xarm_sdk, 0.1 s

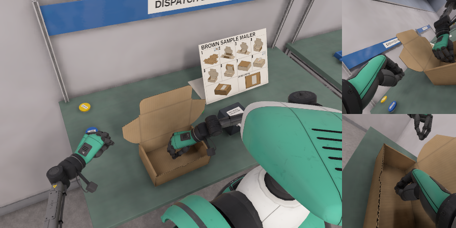R 399 -26 911, 7 11 -99, 49 86 13, 0, tips 14 46 122, 20 52 126, 5 50 125, -13 51 122, -28 53 109. L 510 207 1032, 33 -65 -69, -31 61 -73, 0, tips 14 -48 122, 24 -50 125, 4 -49 125, -13 -51 122, -28 -53 110. Base. Camera -53 371 1834, 53 -41 -74, -55 -83 7
right.set_servo_cartesian([398.9, -25.6, 911.2, 172.6, 0.4, 150.3])
right.set_gripper_position(0)
right.move_thumb(14.2, 46.5, 122.2)
right.move_index(20.1, 52.2, 125.8)
right.move_middle(5.2, 49.6, 124.8)
right.move_ring(-12.7, 50.7, 121.6)
right.move_little(-28.0, 53.4, 109.3)
left.set_servo_cartesian([509.5, 206.6, 1032.3, -133.5, 0.0, -153.0])
left.set_gripper_position(0)
left.move_thumb(14.4, -47.6, 121.9)
left.move_index(23.5, -49.9, 125.3)
left.move_middle(4.2, -49.5, 124.7)
left.move_ring(-12.5, -50.7, 121.5)
left.move_little(-28.1, -52.8, 109.6)
base.move(0.0, 0.0, 0.0)

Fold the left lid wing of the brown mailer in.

right.set_servo_cartesian([389.9, -25.7, 910.9, 172.7, 0.3, 150.3])
right.move_thumb(18.4, 70.0, 109.4)
right.move_index(19.2, 33.5, 117.7)
right.move_middle(5.2, 42.6, 121.0)
right.move_ring(-12.7, 50.6, 121.6)
right.move_little(-27.8, 53.9, 109.3)
left.set_servo_cartesian([509.6, 206.7, 1032.2, -133.5, 0.0, -153.0])
left.move_thumb(18.4, -70.4, 109.8)
left.move_index(19.4, -34.3, 117.4)
left.move_middle(4.8, -41.9, 120.7)
left.move_ring(-12.5, -50.6, 121.5)
left.move_little(-28.0, -52.7, 109.6)
base.move(7.9, 0.0, 0.0)
